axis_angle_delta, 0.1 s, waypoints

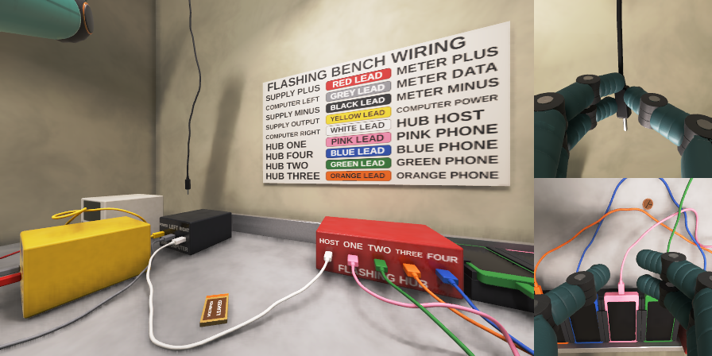R 448 -194 213, 0 0 -100, -21 98 0, 21, tips 0 -19 146, 12 19 147, -12 19 147. L 407 487 716, 95 27 -14, -28 96 0, 1, tips 0 9 144, 12 -7 146, -12 -11 147. Base. Head 36 0. Camera 172 53 188, 81 59 0, 59 -81 0

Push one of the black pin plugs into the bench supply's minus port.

right position: 0.0 0.0 0.0; gripper: 2.1; thumb: 0.0 0.0 0.0; index: 0.0 0.0 0.0; middle: 0.0 0.0 0.0
left position: 3.1 -2.0 0.0; rotation: -0.02 -0.25 0.97 0.8; gripper: 0.0; thumb: 0.0 -1.4 -0.7; index: 0.0 0.9 -0.5; middle: 0.0 1.4 -0.7
base: -0.6 0.0 2.7
head: -0.1 0.0
